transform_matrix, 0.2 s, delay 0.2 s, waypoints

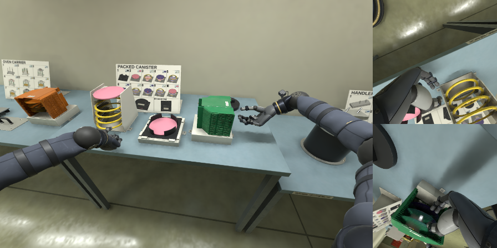R 605 -454 138, 50 87 0, 0 0 -100, 29, tips 15 23 125, 23 67 126, 6 68 126, -10 40 66, -22 40 59. L 710 162 83, 98 -15 -15, 15 -2 99, 26, tips 15 -27 125, 23 -67 126, 6 -68 126, -10 -40 66, -21 -39 60. Base. Head -17 38. Camera 133 -26 525, 75 -23 -62, -29 -96 0
right matrix: 0.866 0.003 0.500 0.605 -0.500 0.003 0.866 -0.454 0.001 -1.000 0.004 0.138; gripper: 0.029; thumb: 0.015 0.023 0.125; index: 0.023 0.067 0.126; middle: 0.006 0.068 0.126; ring: -0.010 0.040 0.066; little: -0.022 0.040 0.059
left matrix: 0.152 0.149 0.977 0.710 0.988 -0.023 -0.151 0.162 0.000 0.989 -0.151 0.083; gripper: 0.026; thumb: 0.015 -0.027 0.125; index: 0.023 -0.067 0.126; middle: 0.006 -0.068 0.126; ring: -0.010 -0.040 0.066; little: -0.021 -0.039 0.060
base: 0.000 0.000 0.000
head: -0.298 0.664

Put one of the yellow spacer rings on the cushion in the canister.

right matrix: 0.907 0.001 0.422 0.614 -0.422 -0.002 0.907 -0.453 0.002 -1.000 -0.001 0.098; gripper: 0.010; thumb: 0.015 0.033 0.124; index: 0.023 0.058 0.125; middle: 0.006 0.059 0.125
left matrix: 0.104 0.142 0.984 0.733 0.995 -0.018 -0.103 0.186 0.003 0.990 -0.143 0.058; gripper: 0.014; thumb: 0.015 -0.034 0.123; index: 0.023 -0.061 0.125; middle: 0.006 -0.061 0.125; little: -0.021 -0.039 0.058
base: 0.000 0.000 0.001
head: -0.295 0.664
